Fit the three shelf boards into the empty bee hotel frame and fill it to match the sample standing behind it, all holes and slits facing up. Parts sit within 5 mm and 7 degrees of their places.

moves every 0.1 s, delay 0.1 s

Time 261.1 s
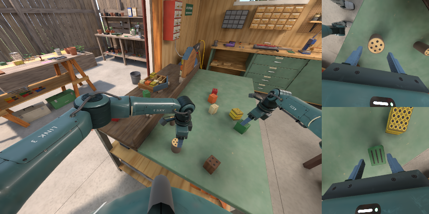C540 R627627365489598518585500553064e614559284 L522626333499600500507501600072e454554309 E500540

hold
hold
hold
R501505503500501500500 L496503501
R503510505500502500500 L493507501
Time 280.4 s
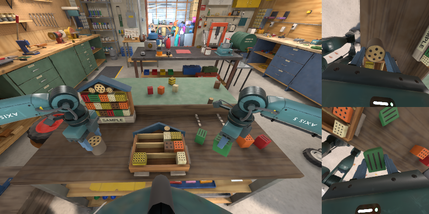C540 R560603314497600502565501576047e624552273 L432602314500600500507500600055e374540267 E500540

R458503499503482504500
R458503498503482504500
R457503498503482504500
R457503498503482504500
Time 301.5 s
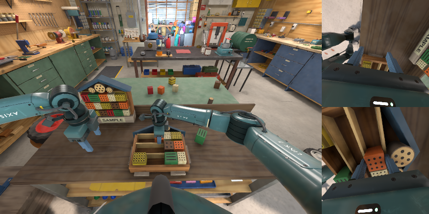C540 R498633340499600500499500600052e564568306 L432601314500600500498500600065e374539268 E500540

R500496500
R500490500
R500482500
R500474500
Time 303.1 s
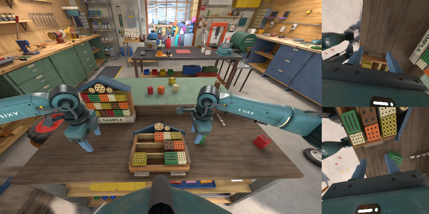C540 R543607324499600500499500600052e610555289 L432601314500600500498500600065e374539268 E500540

R549490482
R548490483
R544491484
R535493487
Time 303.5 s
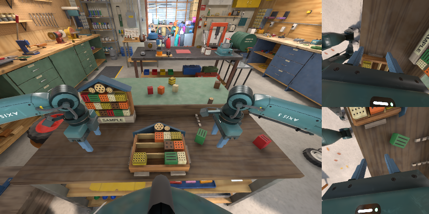C540 R563603317499600500499500600052e624550273 L432601314500600500498500600065e374539268 E500540

R523495492
R510498496
hold
hold
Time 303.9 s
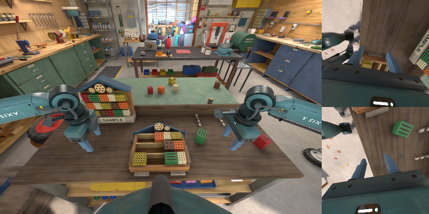C540 R569602315500600500499500600052e628549267 L432601314500600500498500600065e374539268 E500540

hold
hold
hold
R500501501
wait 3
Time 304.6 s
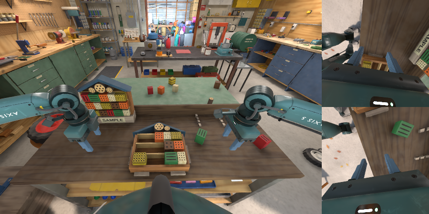C540 R569602315500600500499500600052e628549267 L432601314500600500498500600065e374539268 E500540

B500499498
B498497490
B496493479
B494489466
B492485455
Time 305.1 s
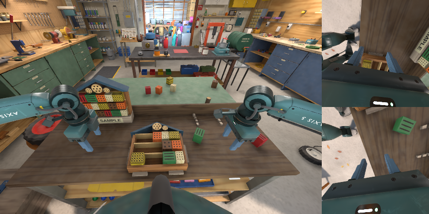C540 R570602315500600500499500600052e629549265 L432602314500600500498500600065e376539269 E500540

B490482445
B489480437
B487477429
B486476425
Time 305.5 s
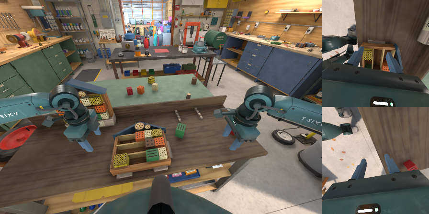C540 R569602315500600500499500600052e630549263 L432601314500600500498500600065e377539271 E500540

B485474421
B485474419
B485475420
B485476422
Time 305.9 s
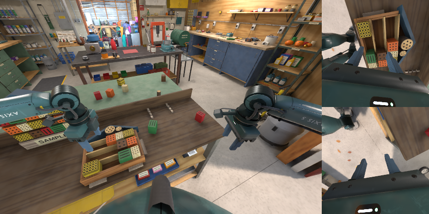C540 R569602315500600500499500600052e630549263 L432601314500600499498500600065e377539271 E500540

B486476426
B488478432
B489480439
B491484449
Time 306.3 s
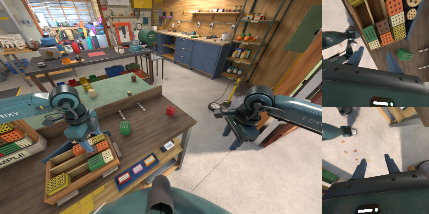C540 R569602315499600500499500600052e629549264 L432601314500600500498500600065e376539270 E500540

B493487460
B495491471
B497494483
B501498493
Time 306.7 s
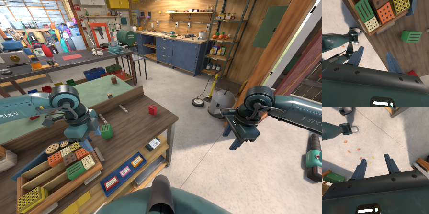C540 R569602315499600500499500600052e628549267 L432601314499600500498500600065e375539268 E500540

B507497492
B516494481
B525489468
B533484457
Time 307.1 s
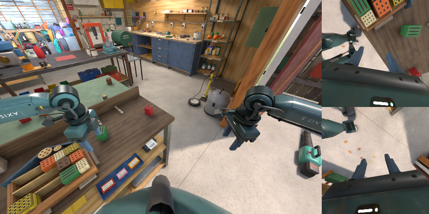C540 R570602315500600500499500600052e629549268 L432601314500600500498500600065e376539272 E500540

B541480447
B548477439
B554474432
B558471426
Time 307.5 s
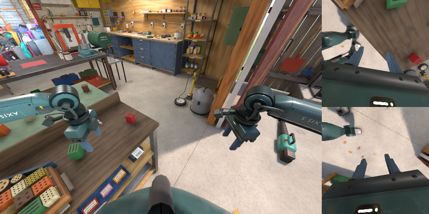C540 R570602315500600500499500600052e630549267 L432601314500600500498500600065e377539275 E500540

B560469422
B562468419
B563468418
B562469420
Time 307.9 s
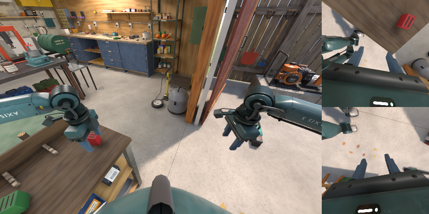C540 R569602315500600500499500600052e631549267 L432601314500600500498500600065e377539275 E500540

B559470423
B556471427
B550475435
B545478442
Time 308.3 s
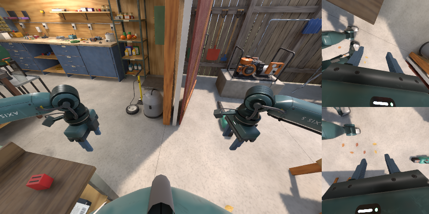C540 R569602315500600500499500600052e630549267 L432601314500600499498501600065e377539273 E500540

B537483452
B530486462
B521490473
B511495485
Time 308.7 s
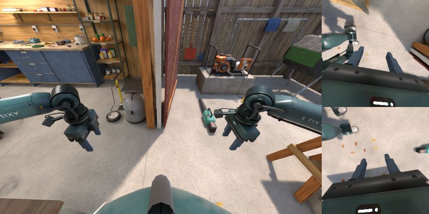C540 R569602315499600500499500600052e628549267 L432601314500600499498501600065e375539269 E500540

B505499495
B504500504
B508500510
B513499514
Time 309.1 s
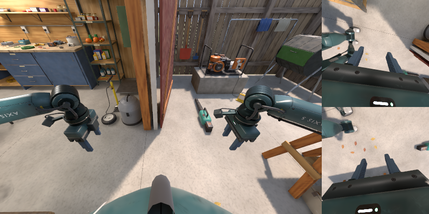C540 R569602315500600500499500600052e628549269 L432601314500600500498500600065e374539268 E500540

B519498518
B524498523
B528498528
B532498533
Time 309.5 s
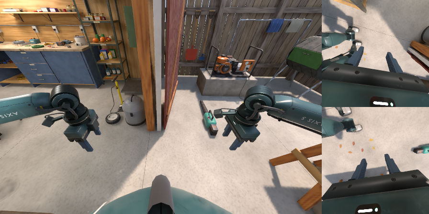C540 R569602315500600500499500600052e627549270 L432601314500600500498500600065e374539268 E500540

B537498538
B541498542
B545498546
B549498550
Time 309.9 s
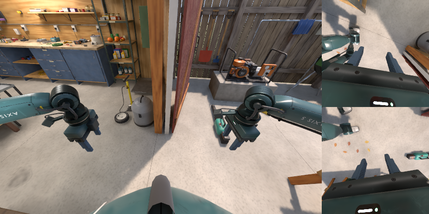C540 R569602315500600500499500600052e627549272 L432601314500600500498500600065e374539268 E500540

B553498554
B556498557
B559498560
B563498565
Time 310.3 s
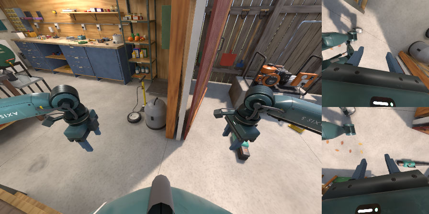C540 R569602315500600500499500600052e627549274 L432601314500600500498500600065e373539268 E500540

B566499568
B567499569
B570499572
B571498574
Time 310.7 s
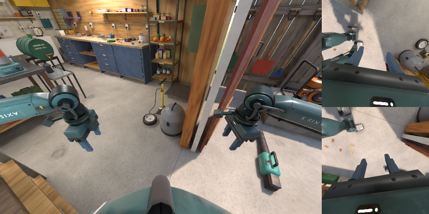C540 R569602315500600500499500600052e626549275 L432601314500600500498500600065e373539268 E500540

B574498576
B575499577
B576499578
L499501500 B577499578
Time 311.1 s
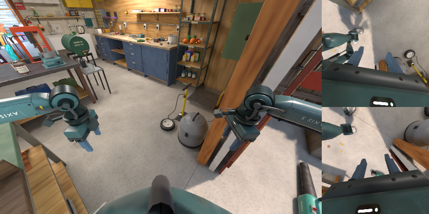C540 R569602315500600500499500600052e626549275 L432601314500600500498500600065e373539268 E500540

B578499579
B578499581
B578499580
B577499579
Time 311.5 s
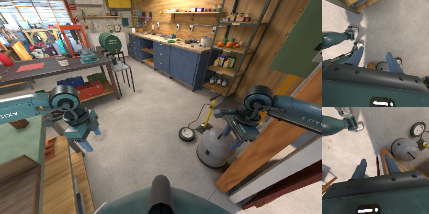C540 R569602315500600500499500600052e626549275 L432602314500600500498500600065e373539268 E500540

B577499579
B575499578
B574498576
B572498574
